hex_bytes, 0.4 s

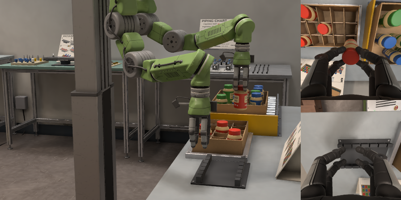R 154 412 1434, 0 100 -1, 26 1 97, 24, tips 19 -20 146, 18 20 146, -18 20 146, -18 -20 147. L 371 310 1892, -1 100 1, 27 -1 96, 22, tips 19 18 146, 18 -20 146, -18 -19 146, -18 19 146. Base. Camera 474, 0 19 98, 100 1 0

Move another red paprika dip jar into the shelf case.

8007FB802800800800CED800800800800800800800800800800800800815546A02800800800F17800800800800800800800800800800800800800800800
